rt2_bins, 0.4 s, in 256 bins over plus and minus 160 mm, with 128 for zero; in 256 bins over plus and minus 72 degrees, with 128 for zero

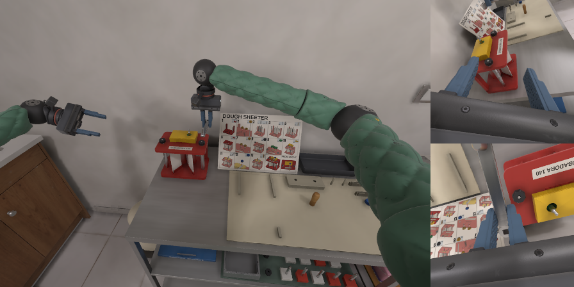R 820 -118 1176, 1 -1 -100, 34 94 -1, 15. L 853 301 1197, -11 -95 -31, -79 27 -55, 65. Base. Camera 153 -15 1563, 79 -16 -59, -20 -98 0

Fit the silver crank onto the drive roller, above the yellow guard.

0 174 179 113 128 129 132 254 128 128 128 128 128 128 104 128 128 128
